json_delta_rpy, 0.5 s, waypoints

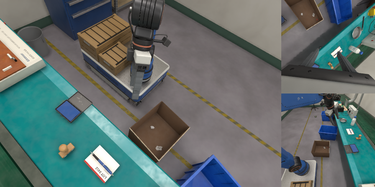R 585 -600 235, 23 -36 -90, 66 -63 42, 80. Camera 768 -865 750, -25 45 -86, 75 65 12

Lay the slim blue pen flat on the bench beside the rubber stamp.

{"arm": {"position": {"x": 9.0, "y": -106.3, "z": -38.8}, "rotation": {"roll": 14.7, "pitch": -9.0, "yaw": -14.2}, "grip": 0.51}}
